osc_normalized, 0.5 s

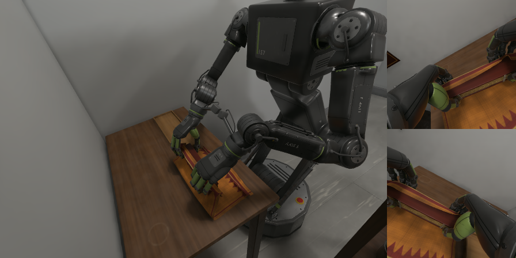R 507 33 81, 11 21 -97, 99 -4 10, 43, tips 15 15 125, 21 73 125, 4 73 125, -13 72 122, -28 71 109. L 513 174 82, 10 -21 -97, -99 1 -11, 43, tips 15 -17 124, 21 -74 125, 4 -75 125, -13 -75 122, -28 -72 109. Base. Camera 652 504 549, -29 -75 -60, -88 45 -14

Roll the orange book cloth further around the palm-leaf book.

[0.149, 0.005, 0.146, -0.001, 0.004, 0.016, 0.41, 0.000, 0.000, 0.000, 0.000, 0.000, 0.000, 0.000, 0.000, 0.000, 0.000, 0.000, 0.000, 0.000, 0.000, 0.000, 0.130, 0.006, 0.151, 0.000, 0.002, 0.020, 0.41, 0.000, 0.000, 0.000, 0.000, 0.000, 0.000, 0.000, 0.000, 0.000, 0.000, 0.000, 0.000, 0.000, 0.000, 0.000, 0.000, 0.000, 0.000]
